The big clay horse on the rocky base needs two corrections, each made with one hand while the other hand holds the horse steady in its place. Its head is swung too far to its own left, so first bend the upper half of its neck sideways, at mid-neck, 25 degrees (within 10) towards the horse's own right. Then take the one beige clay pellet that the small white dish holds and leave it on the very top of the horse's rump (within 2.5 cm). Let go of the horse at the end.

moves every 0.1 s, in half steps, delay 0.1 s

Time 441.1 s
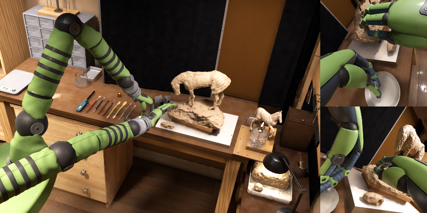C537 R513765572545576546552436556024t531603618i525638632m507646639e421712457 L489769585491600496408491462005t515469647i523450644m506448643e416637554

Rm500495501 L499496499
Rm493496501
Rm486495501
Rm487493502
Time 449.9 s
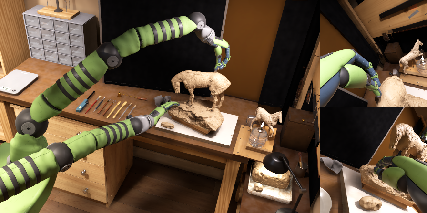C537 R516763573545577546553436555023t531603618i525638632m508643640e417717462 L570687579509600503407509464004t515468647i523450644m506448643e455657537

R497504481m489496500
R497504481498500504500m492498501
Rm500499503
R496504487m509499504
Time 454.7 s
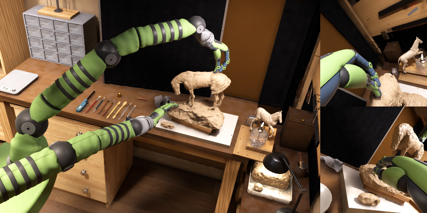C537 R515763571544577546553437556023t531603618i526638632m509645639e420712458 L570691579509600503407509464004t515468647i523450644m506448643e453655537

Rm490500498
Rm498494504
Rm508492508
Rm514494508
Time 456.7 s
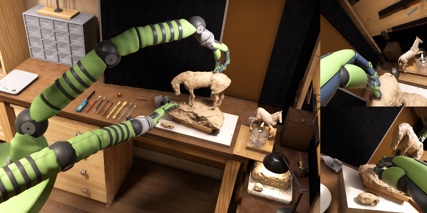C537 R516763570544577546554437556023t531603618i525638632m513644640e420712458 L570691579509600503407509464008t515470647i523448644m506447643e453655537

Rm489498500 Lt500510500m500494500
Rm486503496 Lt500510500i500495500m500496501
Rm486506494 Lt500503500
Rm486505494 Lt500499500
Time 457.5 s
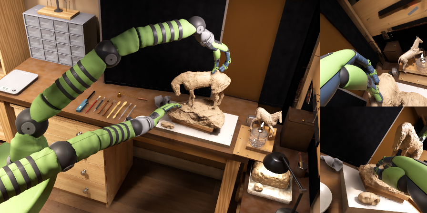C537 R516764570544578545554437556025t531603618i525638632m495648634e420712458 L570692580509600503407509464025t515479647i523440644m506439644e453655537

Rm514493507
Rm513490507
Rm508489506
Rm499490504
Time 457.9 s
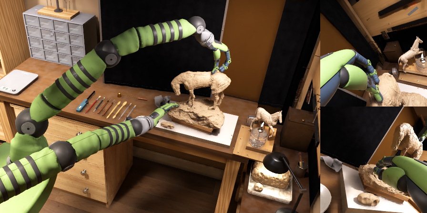C537 R516763570544577546554437556023t531603618i525638632m513644640e420712458 L570691579509600503407509464024t515479647i523440644m506439644e453655537

Rm489497500
Rm486503496
Rm486505494
Rm486504494
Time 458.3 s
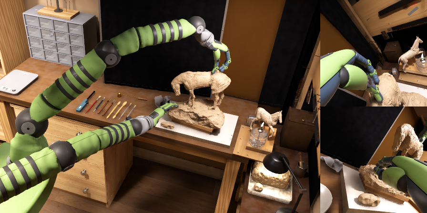C537 R515763571544577546553437556022t531603618i525638632m508643640e420712458 L570691580509600503407509464024t515479647i523440644m506439644e453655537

Rm490501497 L499496496
Rm498497503
Rm509494508
Rm514494508 L497498497
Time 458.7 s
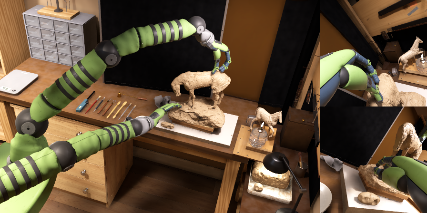C537 R516764570544578545554437556025t531603618i525638632m495648634e420712458 L571691579509600503407509464024t515479647i523440644m506439644e453655537

Rm514493507
Rm513488507
Rm508486506
Rm500492503
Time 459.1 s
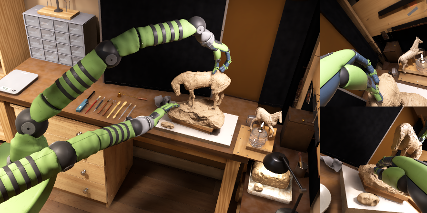C537 R516763570544577546554437556023t531603618i525638632m512645640e420712458 L571691579509600503407509464024t515479647i523440644m506439644e453655537

Rm490499499
Rm486504495 L496488498t500506500i500494500m500494500
Rm486506494 L496470498t500512499i500488500m500488500
R499498493m486504494 L492452497t500517499i500484500m500484500
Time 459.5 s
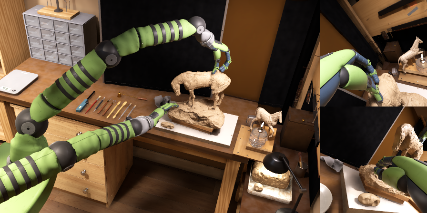C537 R515763571544577546553437556023t531603618i525638632m508644639e420712458 L571691579509600503407509464026t515480647i523438644m506438644e453655537

R499496496m490501498 L483444494501500499500t500518498i500483500m500483500
R497494497m498496504 L469446487502500496500t500517497i500483500m500483500
R496494498m509494508 L454458482503500492500i500489500m500489500
R494494497m514494507 L442472477505500490500t500506499
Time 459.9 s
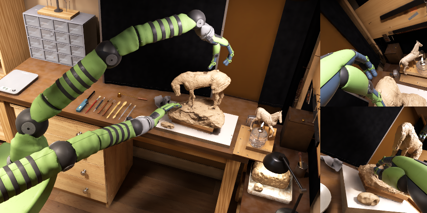C537 R516763570544578545554437556025t531603618i525638632m495648634e420712458 L569683579509600503407510464068t515500645i523417644m506417644e452654537

R494496497m514492507 L433480474505500490500
R494494497m513489506 L419482471505500487500
R496492496m508490504 L405480464505500485500
R492482494m500495501 L390478460505500482500
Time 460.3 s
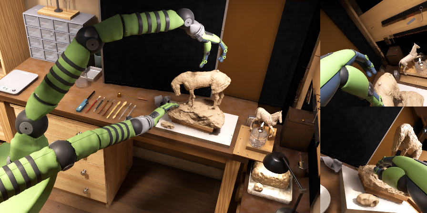C537 R516762570544578545554437556022t531603618i525638632m512642642e420711458 L559679575516599506408517465079t515506644i523412644m506412644e435638534

R486470488m490504496 L385480456505500482500
R476458473m487507494 L393484457506500483500
R464454460m493506496e525408439 L406486462506502486500
R447458445m499502499 L426488470505502490500
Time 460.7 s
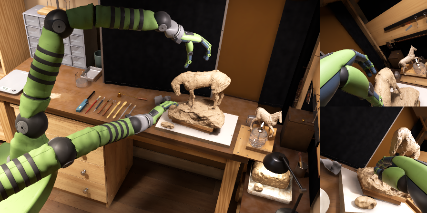C537 R514759569544578545554437556022t531603618i525638632m505642640e422704455 L541676568527596510411528465079t515506644i523412644m506412644e408626537

R432462435m502501501 L446490479503500492500
R423462427 L467492487
R423464424 L482494492
R430468432
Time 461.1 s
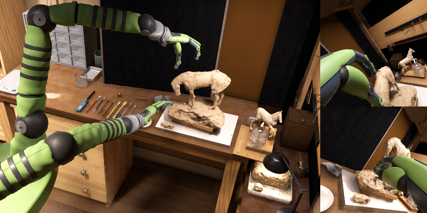C537 R504752558544578545554437556023t531603618i525638632m505645639e426686440 L531674564532594512412535466080t515506644i523412644m506412644e395625543

R439474439
R453480454
R466484466
R480490481
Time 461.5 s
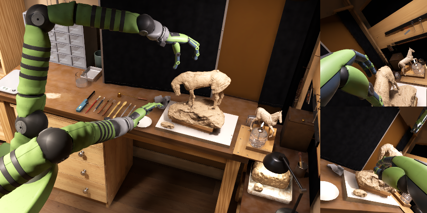C537 R493747548544578545554437556023t531603618i525638632m505645639e426673429 L531674564532594512412534466080t515506644i523412644m506412644e394625543

hold
hold
hold
hold
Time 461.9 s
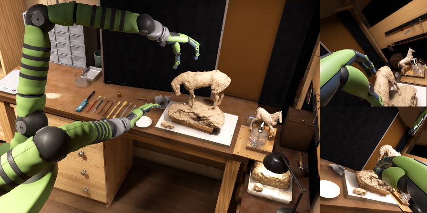C537 R491746545544578545554437556023t531603618i525638632m505645639e425671427 L531674564532594512412534466080t515506644i523412644m506412644e394625543

hold
hold
hold
hold
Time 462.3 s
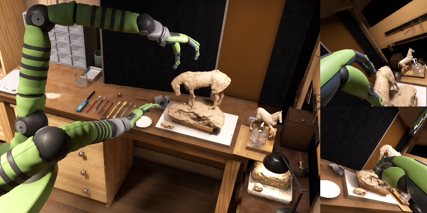C537 R491746545543578545554437556023t531603618i525638632m505645639e425670427 L531674564532594512412534466080t515506644i523412644m506412644e394625543

hold
hold
hold
hold
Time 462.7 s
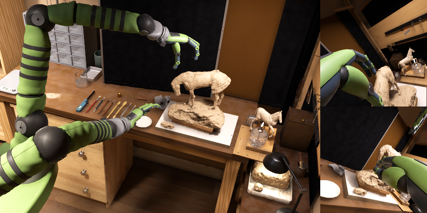C537 R491746545543578545554437556023t531603618i525638632m505645639e425670427 L531674564532594512412534466080t515506644i523412644m506412644e394625543

done
